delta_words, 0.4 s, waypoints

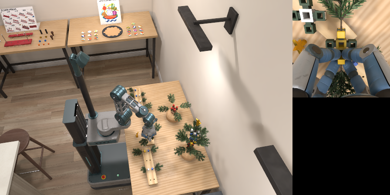R 9 1543 849, 0 100 0, 14 0 -99, 13, tips 0 -14 156, 14 0 157, 0 18 157, -17 0 157. Base. Camera 1665, -1 77 63, 100 1 0

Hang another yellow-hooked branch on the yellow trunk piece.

R down 5 away 1 tipaway 0 close 13t500508496i486499492m500483491r518498491 B500500500
